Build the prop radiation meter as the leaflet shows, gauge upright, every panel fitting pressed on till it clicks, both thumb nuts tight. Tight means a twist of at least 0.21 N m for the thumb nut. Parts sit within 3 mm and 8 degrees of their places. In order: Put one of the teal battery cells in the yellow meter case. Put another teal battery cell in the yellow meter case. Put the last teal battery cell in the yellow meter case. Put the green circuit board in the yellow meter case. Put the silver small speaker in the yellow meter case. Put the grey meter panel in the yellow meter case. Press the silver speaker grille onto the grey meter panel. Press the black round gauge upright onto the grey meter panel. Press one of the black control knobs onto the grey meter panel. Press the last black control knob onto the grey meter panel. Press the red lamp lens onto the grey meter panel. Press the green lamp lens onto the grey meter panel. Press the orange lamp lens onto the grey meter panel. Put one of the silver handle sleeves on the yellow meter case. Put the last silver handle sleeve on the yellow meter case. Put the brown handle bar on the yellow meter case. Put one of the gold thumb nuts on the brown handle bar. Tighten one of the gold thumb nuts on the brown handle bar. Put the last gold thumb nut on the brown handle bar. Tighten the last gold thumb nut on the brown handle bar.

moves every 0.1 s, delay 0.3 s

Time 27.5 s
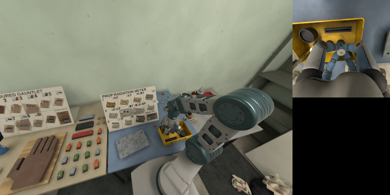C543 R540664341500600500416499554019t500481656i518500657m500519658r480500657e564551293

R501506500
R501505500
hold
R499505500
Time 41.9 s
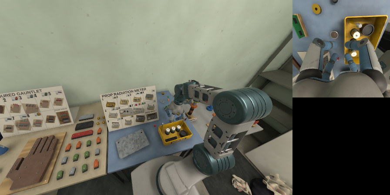C543 R550651361499600500448500414039t500471657i528500657m500529657r471500657e566553299

R505510552
R504511546
R504510539
R504509529
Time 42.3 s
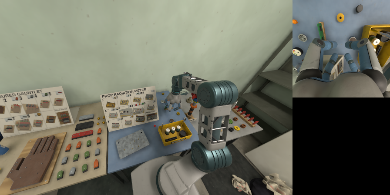C543 R552652384499600499449499414039t500471657i528500657m500529657r471500657e563560319

R502509520
R501507510
hold
hold
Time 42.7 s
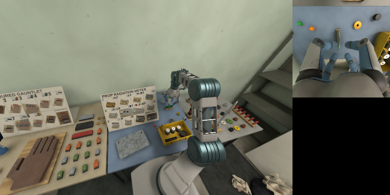C543 R554654401499600500449499414039t500471657i528500657m500529657r471500657e561567333

hold
hold
hold
hold
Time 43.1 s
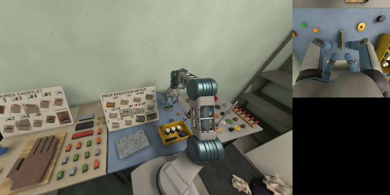C543 R554654404500600500449500414039t500471657i528500657m500529657r471500657e561568335

R500511499t500502499i498500499m500497499r503500499
R500518499t500507498i489500496m500489496r512500496
R500524498t500502500i496500499m500496499r505500499
R500526498500501500500t500507497i489500495m500488495r512500495
R500526499t500500501i501500501m500500501r500500501
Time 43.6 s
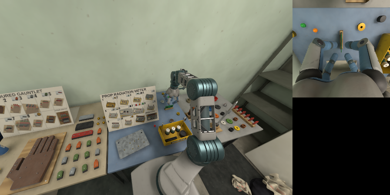C543 R554656403500600500449500414036t500472657i527500657m500527657r473500657e561568335

R500523500t500505498i494500498m500494497r506500497
R500519500t500496503i507500504m500508504r492500504
R500515500m500507503r492500503
R500511500t500496502
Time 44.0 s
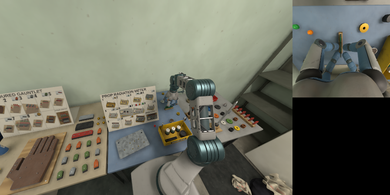C543 R554664403500600500448500414023t500477656i520500654m500519654r482500655e561570337

hold
hold
hold
Rt500505500i495500500m500496500r505500500
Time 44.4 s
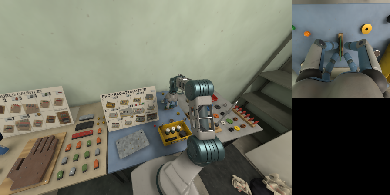C543 R554668403500600500448500414032t500474658i525500657m500525657r475500657e560572338

hold
Rt500505500i495500500m500495500r505500500
Rt500505500i495500500m500495500r505500500
Rt500505500i495500500m500495500r505500500
Rt500505500i495500500m500495500r505500500
Rt500506500i495500500m500495500r505500500
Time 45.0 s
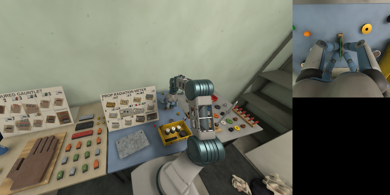C543 R554668403500600500448500414024t500479658i521500657m500522657r478500657e560572338

Rt500506500i495500500m500495500r505500500
Rt500506500i495500500m500495500r505500500
Rt500503499i499500499m500499499r501500499
Rt500505497i492500496m500492496r507500496
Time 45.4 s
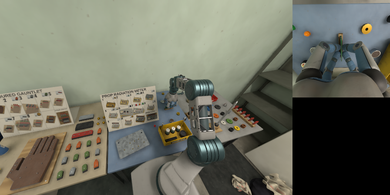C543 R554668403500600500448500414013t500485658i516500658m500516657r484500658e560572338

Rt500510494i485500491m500485492r513500492
Rt500513492i481500489m500481489r517500490
Rt500512493m500483490
Rr515500492
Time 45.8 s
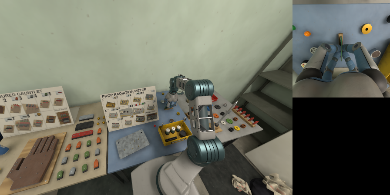C543 R554668403500600500448500414007t500488658i514500658m500514657r487500657e560572338

hold
Rr514500492
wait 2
R500497499
R500488498
R499481492
R498479483
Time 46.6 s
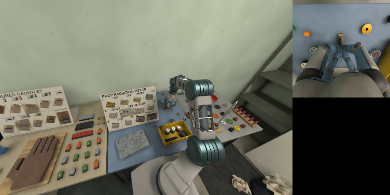C543 R554668403500600500448500414005t500489657i512500657m500513657r489500656e560572338

R498481469e506484468
R499486457
R499490450
R497492450
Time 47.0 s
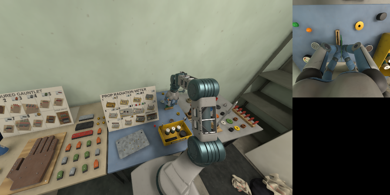C543 R554658398500600501448500414005t500489657i512500657m500512656r489500656e561567333

R496493450
R497493450499500501500
R498495449498499502500
R498497449498499502500
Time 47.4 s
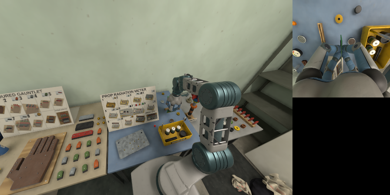C543 R553652377500600501448501414004t500489657i512500657m500512656r489500656e564559314

R496499449498499502500
R493502448498499503500
R492508450498498503500
R492514455
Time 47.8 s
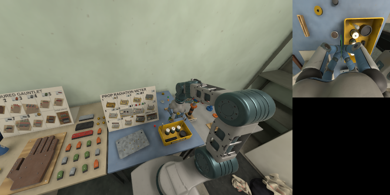C543 R551648356498600500449499414004t500489657i512500657m500512656r489500656e567553295

R492519463499499502500i483499490m501485491r513499493
R492522471499499502500
R494520479
R496517487499500501500
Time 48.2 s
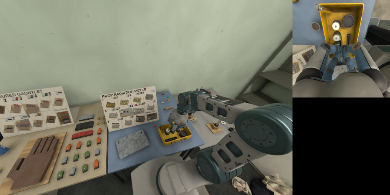C543 R548650336495600499451497413004t500489657i512500657m500512656r489500656e571551278

R498512494i483499490m501485491
Ri483499490m501485491e496501499
Ri483499490m501485491
Ri483499490m501485491
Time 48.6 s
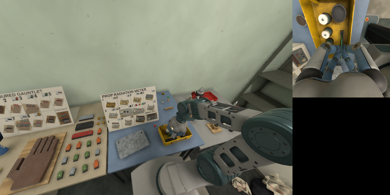C543 R546656328493600499451496413004t500489657i512500657m500512656r489500656e572551274

Ri483499490m501485491r513499493
R500505500i483499490m501485491r513499493
Ri483499490m502485491r513499493
Ri483499490m502485491r513499493
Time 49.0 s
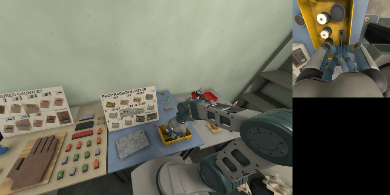C543 R546656328493600498451495413004t500489657i512500657m500512656r489500656e571552273

Ri483499490m502485491r513499493
Ri483499490m502485491r513499493
Ri483499490m502485491r513499493
R499507500i483499490m502485491r513499493
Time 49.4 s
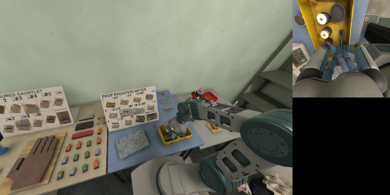C543 R546656328493600498451495413004t500489657i512500657m500512656r489500656e571552273

R498510500i483499490m502485491r513499493
R498512501i483499490m502485491r513499493
R499514501i483499490m502485491r513499493
R500514500i483499490m502485491r513499493
R500514499i483499490m502485491r513499493
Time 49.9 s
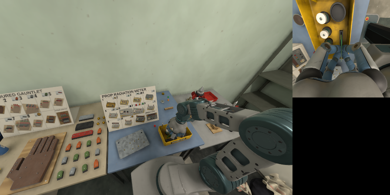C543 R545658328493600498451495413004t500489657i512500657m500512656r489500656e571552274

R500512499i483499490m502485491r513499493
R499510500i483499490m502485491r513499493
R499509500i483499490m502485491r513498493
R500509500i483498490m502485491r513498493
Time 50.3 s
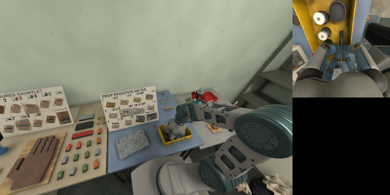C543 R545661328493600498451495413004t500489657i512500657m500512656r489500656e570552277

R500508500i483498490m502485491r513498493
R501507500i483498490m502485491r513498493
Ri483498490m502485491r513498493
R503505501i483498490m502485491r513498493
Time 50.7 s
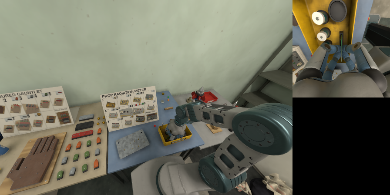C543 R545663328493600498451495413004t500489657i512500657m500512656r489500656e570552278

R503505501i483498490m502485491r513498493
Ri483498490m502485491r513498493
R500506500500500498500t501512493i483498490m502485491r512498493
R499507500501500497500t501512493i483498490m502485491r512498493
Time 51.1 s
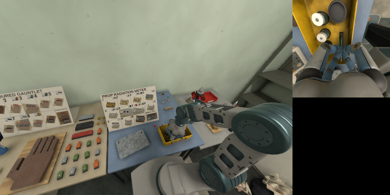C543 R546664328493600498451495413004t500489657i512500657m500512656r489500656e570552279

R498507500501500496500t501512493i483498490m502485491r512498493
R497507499501500496500t501512493i483498490m502485492r512498494e495501500
R497506499501500497500t501512493i483498490m502485492r512498494
Rt501512493i483498490m502485492r512498494
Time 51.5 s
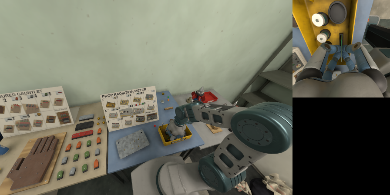C543 R546664328496600499451497413004t500489657i512500657m500512656r489500656e569552279

Rt501512493i483498490m502485491r512498493
Rt501512493i483498490m502485491r512498493
Rt501512493i483498490m502485491r512498493
R500506500i483498490m502485492r512498494
